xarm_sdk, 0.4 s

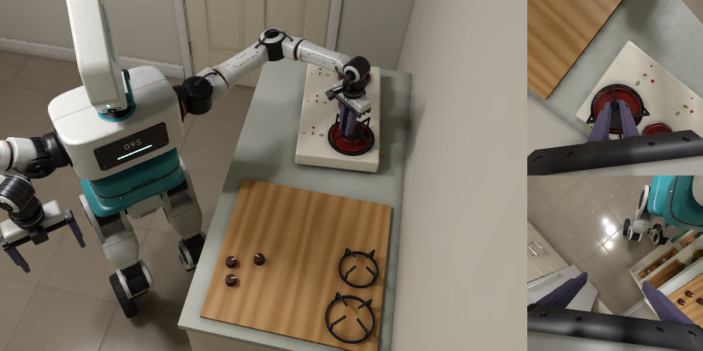R 330 -292 283, 0 0 -100, 0 100 0, 128. L 255 665 143, 0 0 -100, -99 -12 0, 20. Base. Camera 1138 -163 1452, -52 30 -80, 50 87 0
right.set_servo_cartesian([330.0, -291.5, 283.0, 180.0, 0.0, 180.0])
right.set_gripper_position(850)
left.set_servo_cartesian([254.5, 665.0, 142.8, -179.9, 0.0, -83.2])
left.set_gripper_position(130)
base.move(0.0, 0.0, 0.0)

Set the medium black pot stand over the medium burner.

right.set_servo_cartesian([330.0, -291.5, 283.2, 180.0, 0.0, 180.0])
left.set_servo_cartesian([313.3, 625.8, 162.9, -179.8, 2.4, -91.3])
left.set_gripper_position(163)
base.move(-0.2, 0.0, 0.0)
